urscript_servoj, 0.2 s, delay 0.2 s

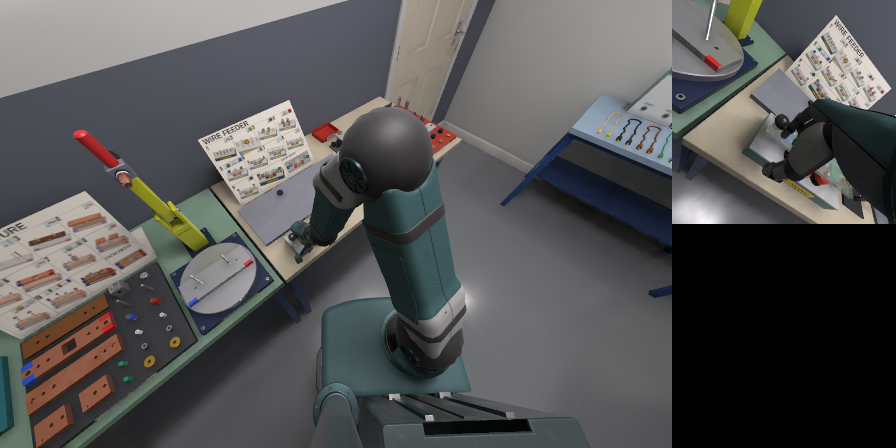R joints -38 26 138 -21 0, 386 277 99, 0 0 -100, 78 62 0, 31, tips 15 14 125, 15 77 125, 6 43 74. Torso joints 716. Base. Head -2 57. Camera 9 171 804, 54 -1 -84, -3 -100 0
servoj([-0.6692, 0.4531, 2.4144, -0.3716, -0.0011])
rq_move(173)
set_thumb([0.015, 0.014, 0.125])
set_index([0.015, 0.077, 0.125])
set_middle([0.006, 0.043, 0.074])
set_torso([0.716])
set_base([0.000, 0.000, 0.0000])
set_head([-0.0270, 0.9996])

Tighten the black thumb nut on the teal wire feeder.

servoj([-0.7407, 0.4813, 2.3426, -0.3250, -0.0082])
rq_move(169)
set_index([0.016, 0.081, 0.125])
set_middle([0.006, 0.044, 0.073])
set_base([0.000, 0.000, -0.0003])
